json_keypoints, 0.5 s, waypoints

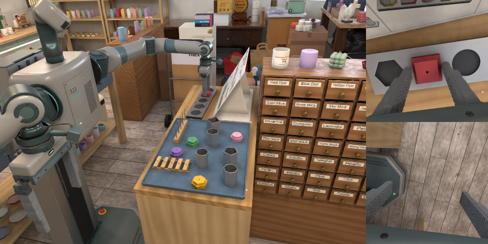R 306 -470 239, 0 0 -100, 0 -100 0, 128. L 528 635 39, 0 0 -100, -14 -99 0, 59. Camera 703 -872 715, -18 85 -50, 98 18 -6
{"right": {"points": [305.9, -470.3, 358.5, 305.6, -396.4, 238.4, 305.7, -544.4, 238.6]}, "left": {"points": [528.3, 634.7, 159.3, 522.9, 595.9, 39.2, 533.9, 674.2, 39.4]}}

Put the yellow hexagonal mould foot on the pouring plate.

{"right": {"points": [306.1, -470.0, 358.5, 305.3, -396.3, 238.4, 306.4, -544.2, 238.7]}, "left": {"points": [527.9, 620.5, 193.2, 523.0, 582.1, 72.9, 533.5, 660.5, 73.5]}}
